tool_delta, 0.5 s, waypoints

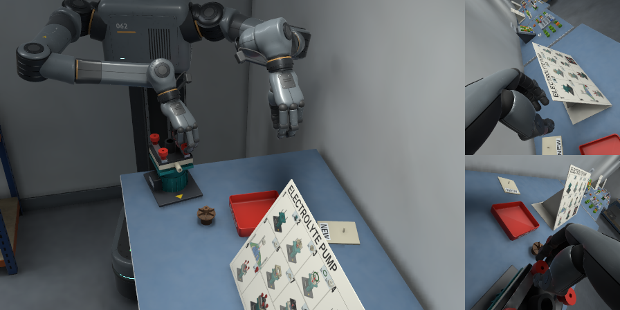R -117 890 1309, 0 100 1, 57 1 -82, 19, tips 14 29 123, 25 64 125, 6 64 124, -13 40 60. L 130 699 1106, 0 100 1, -34 -1 94, 24, tips 17 -26 124, 25 -67 124, 6 -67 124, -13 -41 66. Base. Camera 1066, 1 58 82, 100 -2 0

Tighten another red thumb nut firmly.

R498500500500500494512t500492500i501509500m500508500r500500502 L501500500t500500500i500500500r500500499 B500500500
